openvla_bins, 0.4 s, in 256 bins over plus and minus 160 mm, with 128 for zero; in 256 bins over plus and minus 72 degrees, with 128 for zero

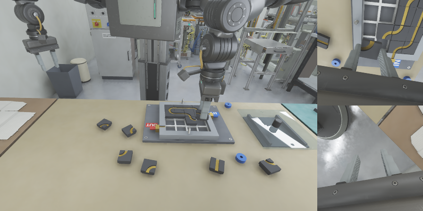R -498 -180 710, -2 82 57, -58 45 -67, 45. L 151 19 525, -2 83 56, 15 -56 82, 38. Base. Camera 1265, 2 -82 -57

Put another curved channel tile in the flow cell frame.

128 128 128 128 128 128 104 138 126 154 128 118 121 63 128 128 128
